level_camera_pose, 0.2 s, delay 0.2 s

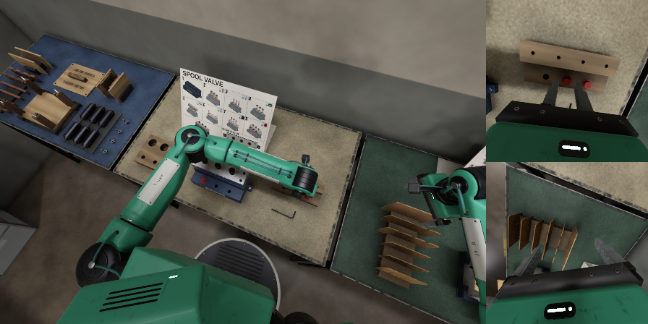R 476 709 151, 0 100 0, -8 0 100, 110. L 156 881 253, 6 99 14, 91 0 -41, 33. Base. Camera 942, -6 92 39, 100 7 0
R619677288500600500492500600110 L539720313506599514591500459033 B500500500

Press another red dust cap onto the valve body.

L539723313
